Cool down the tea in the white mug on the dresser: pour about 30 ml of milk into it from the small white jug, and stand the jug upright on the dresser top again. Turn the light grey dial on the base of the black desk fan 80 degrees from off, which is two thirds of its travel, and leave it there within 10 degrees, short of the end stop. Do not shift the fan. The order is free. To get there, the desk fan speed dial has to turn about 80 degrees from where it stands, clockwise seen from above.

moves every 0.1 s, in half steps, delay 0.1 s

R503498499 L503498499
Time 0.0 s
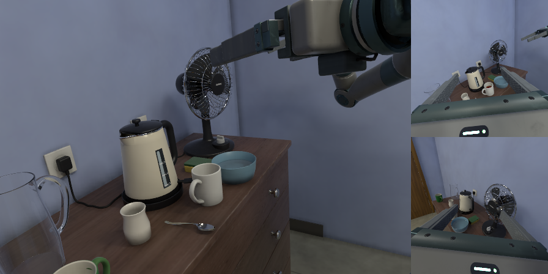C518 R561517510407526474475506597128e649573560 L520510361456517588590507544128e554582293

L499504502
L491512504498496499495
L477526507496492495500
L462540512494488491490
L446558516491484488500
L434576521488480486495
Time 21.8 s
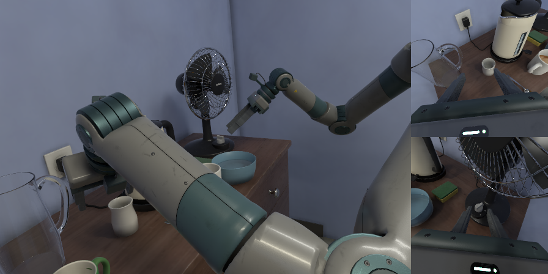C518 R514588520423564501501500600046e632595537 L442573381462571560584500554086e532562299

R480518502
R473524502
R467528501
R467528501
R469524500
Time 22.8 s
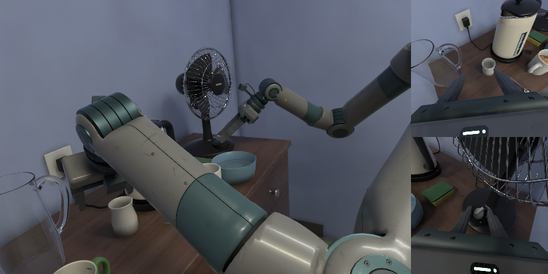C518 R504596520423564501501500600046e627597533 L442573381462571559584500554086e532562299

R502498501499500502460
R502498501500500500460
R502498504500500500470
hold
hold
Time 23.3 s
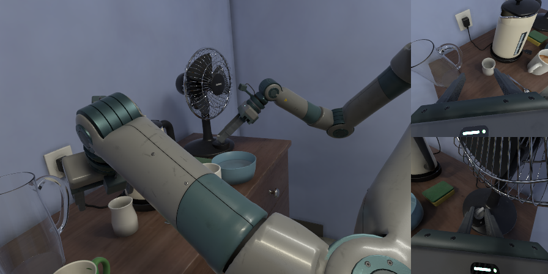C518 R504596520423564500501500600030e627597533 L442573381462571560584500554086e532562299

hold
R502498504500506500500
R502498504500514500500
R502498504500524500500
R501498505500532500500
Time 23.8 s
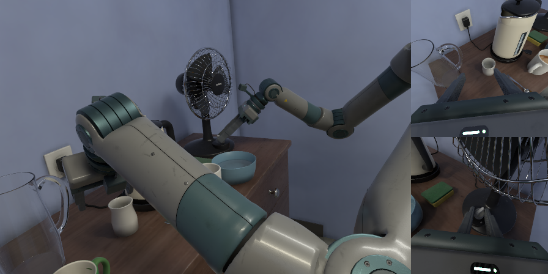C518 R504596520424564504505500600030e627597532 L442573381462571559584500554086e532562299

R501498505500538500500
R501496503500542500500e472478508
R501496503500544500500e471420571
R502498504501542503500e465372608
R504498505502542501500e453356600
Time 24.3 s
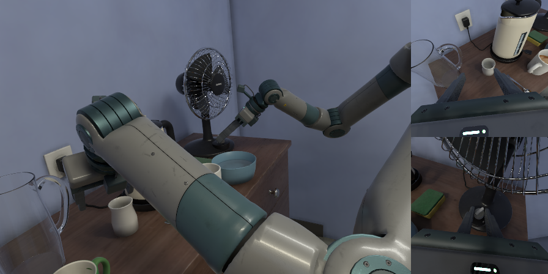C518 R504596520428565525533500594030e622596531 L442573381462571560584500554086e532562299

R503500507502542501500e441368567
R505500508500544500500e432392531 L501498498
R505500508500546500500e431418503
R505500508500546500500e430438484
R505500508501546498500e431456468 L503496502
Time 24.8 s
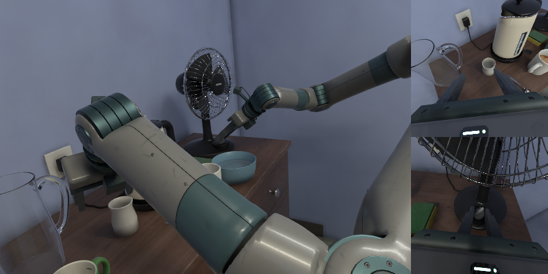C518 R505596521439564546561501579030e610571544 L442573381462571559584500554086e532562299

R505500508501546498500e433470460
R505500508501546498500e434472455
R505500508503546499500e436468455
R505500508503546499500e437466453
R505500508501546498500e438462451
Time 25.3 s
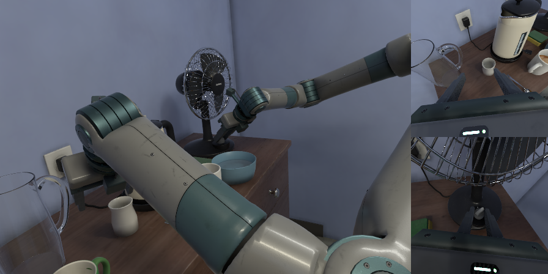C518 R505596521457565563583501555030e597564537 L442573381462571560584500554086e532562299

R506500509501546498500e440460452
R508500507501544498500e443458451
R508500507502542497500e445448455
R508500507502536497500e453446462
R508500507502528497500e464452471
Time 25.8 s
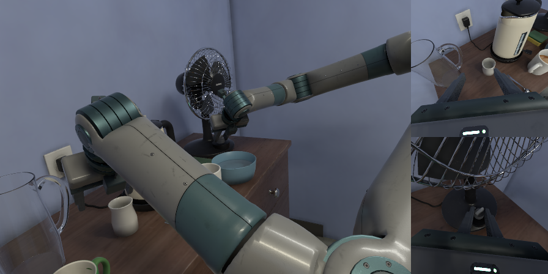C518 R505596521479565573597501526030e586556528 L442573381462571559584500554086e532562299

Re476468481
R506500506501508498500
hold
hold
hold
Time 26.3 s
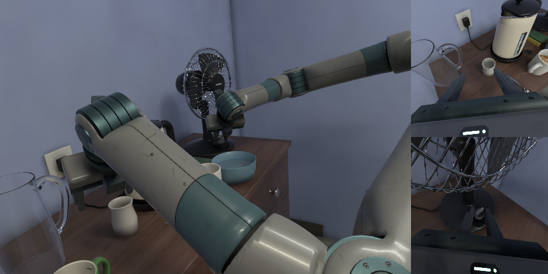C518 R505596521486565575599501517030e581549525 L442573381462571560584500554086e532562299

hold
R503498502500500500500
hold
hold
hold
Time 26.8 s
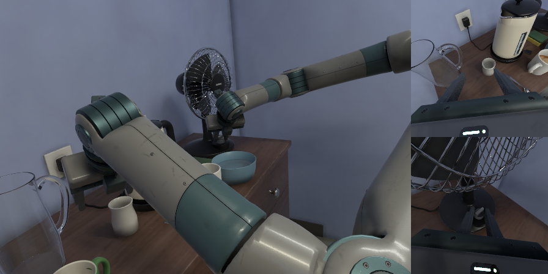C518 R505596521486565575599501517030e581549524 L442573381462571560584500554086e532562299

R503498499
hold
L503498502
hold
hold
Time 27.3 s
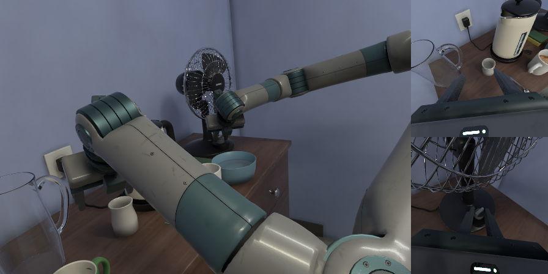C518 R505596521486565575599501517030e581549524 L442573381462571559584500554086e532562299

R504498500500500500518
hold
hold
R502498501
R503496499
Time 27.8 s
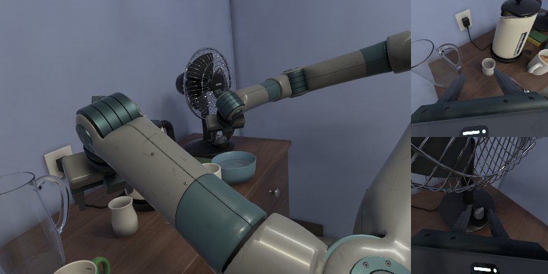C518 R506596521486565575599501517048e581549524 L442573381462571560584500554086e532562299

R505490496501500498500e493484496
R509480489e488462497
R510466476e479438492 L503496499
R518452459500496500500e478420494
R524438445500490500500e480406495
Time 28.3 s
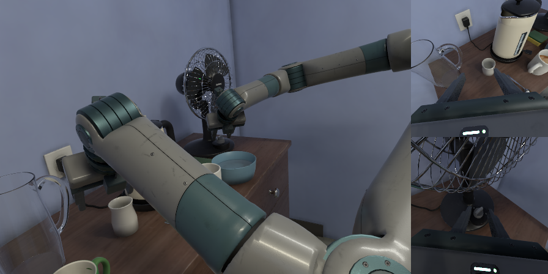C518 R506593518487564576599500517048e579544524 L442573381462571559584500554086e532562299

R538430434500484500500e485400498
R546424427498476499500e492390502
R551426428498472499500e497382501
R549434434498472499500e500378496
R544446447499478497500e502392492
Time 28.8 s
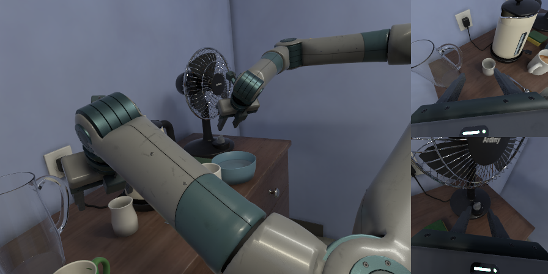C518 R514578504475564573595501532048e577523525 L442573381462571560584500554086e532562299

R533460461499484497500e502420489
R522474476499490497500e503450495
R514488488498494499500e500476493
R508494495e499492495
hold
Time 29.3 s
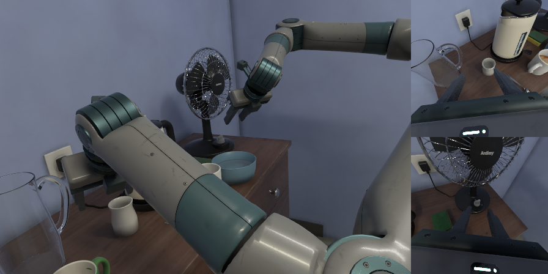C518 R519572498468564570591500541048e578507524 L442573381462571560584500554086e532562299

hold
hold
hold
hold
hold
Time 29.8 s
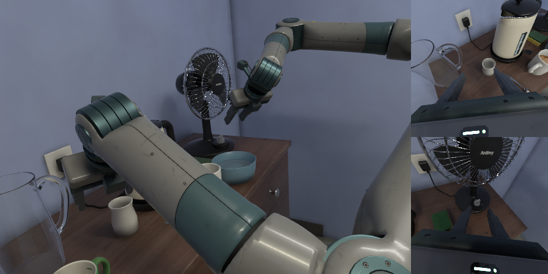C518 R519572498468564570591500541048e578506524 L442573381462571560584500554086e532562299

hold
hold
hold
hold
hold
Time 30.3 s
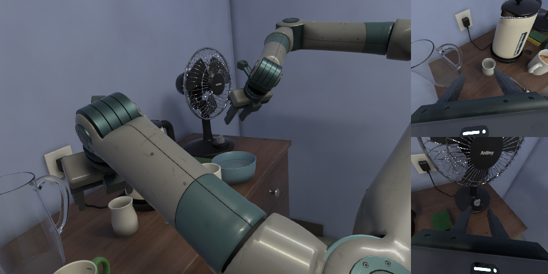C518 R519572498468564570591500541048e578506524 L442573381462571560584500554086e532562299

hold
hold
hold
hold
hold
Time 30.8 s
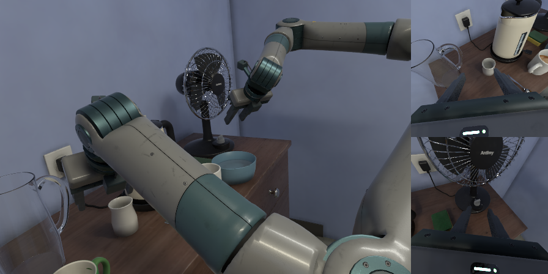C518 R519572498468564570591500541048e578506524 L442573381462571559584500554086e532562299

hold
hold
hold
hold
hold
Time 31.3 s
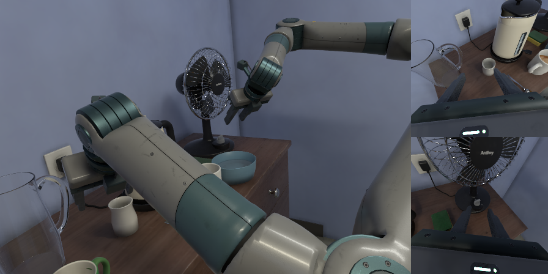C518 R519572498468564570591500541048e578506524 L442573381462571560584500554086e532562299

hold
hold
hold
hold
hold
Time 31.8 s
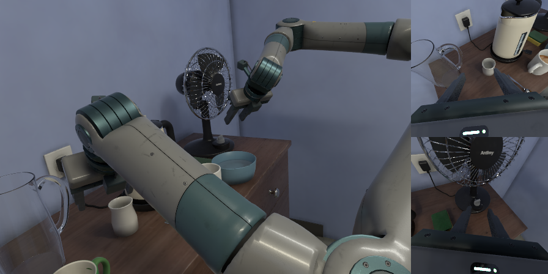C518 R519572498468564570591500541048e578506524 L442573381462571560584500554086e532562299

hold
hold
hold
hold
hold
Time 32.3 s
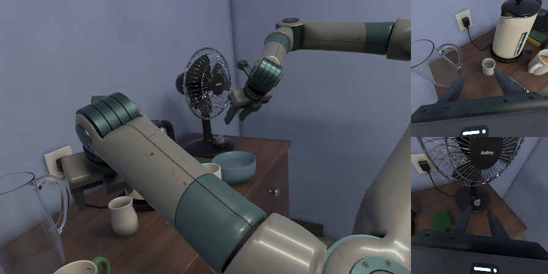C518 R519572498468564570591500541048e578506524 L442573381462571560584500554086e532562299

hold
hold
hold
hold
hold
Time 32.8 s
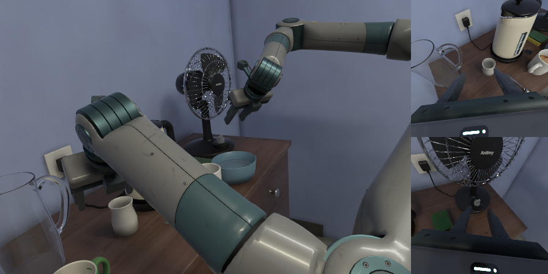C518 R519572498468564570591500541048e578506524 L442573381462571560584500554086e532562299

hold
hold
hold
hold
hold
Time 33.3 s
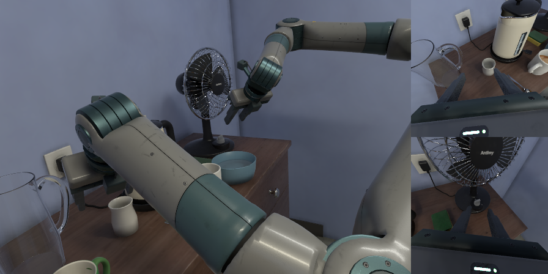C518 R519572498468564570591500541048e578506524 L442573381462571560584500554086e532562299

hold
hold
hold
hold
hold
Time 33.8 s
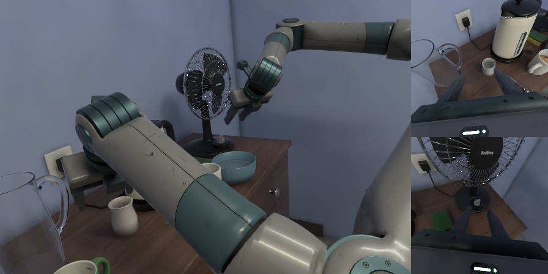C518 R519572498468564570591500541048e578506524 L442573381462571560584500554086e532562299

hold
hold
hold
hold
hold
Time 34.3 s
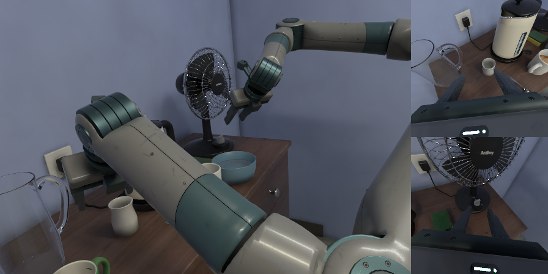C518 R519572498468564570591500541048e578506524 L442573381462571560584500554086e532562299

done
